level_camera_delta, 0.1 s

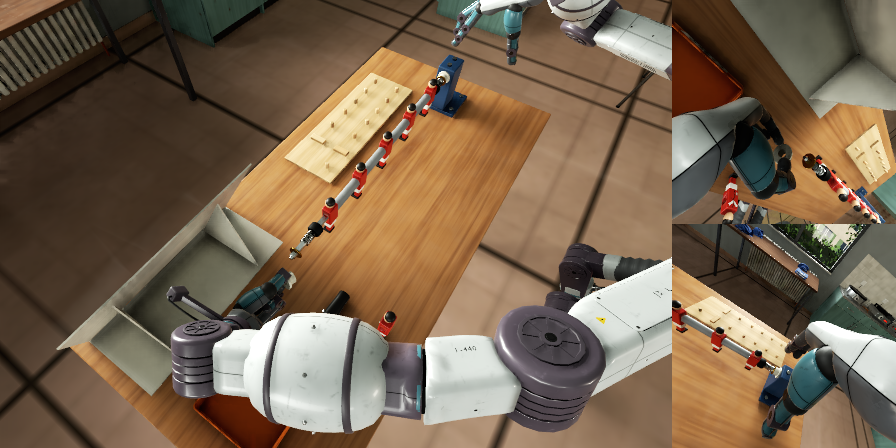R 371 555 869, 0 100 0, -82 0 57, 119, tips 21 -14 152, 30 130 154, 6 130 155. L -92 698 310, 60 18 78, 24 -97 4, 14, tips 24 -33 134, 26 -81 136, 9 -56 79. Camera 1619, 1 84 54, 100 -1 0

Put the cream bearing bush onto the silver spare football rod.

R500500500500500500500 L483498501506495490486t500493497i501508497m500500501
